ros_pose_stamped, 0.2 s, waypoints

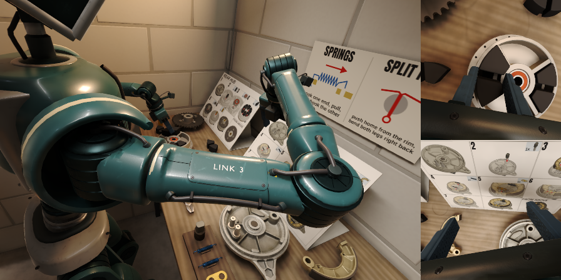R 536 -230 1154, 42 0 -91, 0 -100 0, 102. L 424 259 954, 40 -15 -91, -24 -97 6, 38. Base. Camera 11 -512 1454, 55 64 -54, 78 -62 7
right_pose: {position: {x: 0.5361, y: -0.2295, z: 1.1543}, orientation: {x: 0.977, y: 0.002, z: 0.215, w: 0.002}}
right_gripper: {position: 0.1016}
left_pose: {position: {x: 0.4237, y: 0.2590, z: 0.9535}, orientation: {x: 0.970, y: -0.112, z: 0.211, w: 0.054}}
left_gripper: {position: 0.0378}
base: {forward: 0.0000, left: 0.0000, turn_left: 0.000}

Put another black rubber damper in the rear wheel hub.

right_pose: {position: {x: 0.5362, y: -0.2295, z: 1.1548}, orientation: {x: 0.977, y: 0.005, z: 0.215, w: -0.003}}
left_pose: {position: {x: 0.4232, y: 0.2569, z: 0.9431}, orientation: {x: 0.970, y: -0.114, z: 0.214, w: 0.027}}
left_gripper: {position: 0.0240}
base: {forward: -0.0001, left: -0.0005, turn_left: -0.001}
